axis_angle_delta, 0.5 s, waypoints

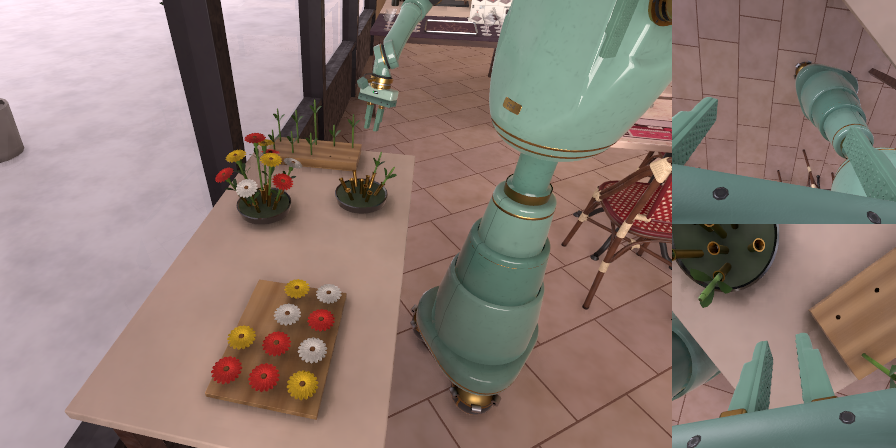R 348 -353 979, 22 13 -97, 61 -79 4, 22. L 312 386 1394, 0 0 -100, 0 -100 0, 110. Base. Camera 835 741 1551, -25 -73 -63, -95 32 0

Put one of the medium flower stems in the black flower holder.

right position: 1.1 -12.9 0.8; rotation: -0.50 0.86 0.01 14.3
left position: 0.0 0.0 0.0
base: 0.0 0.0 0.0
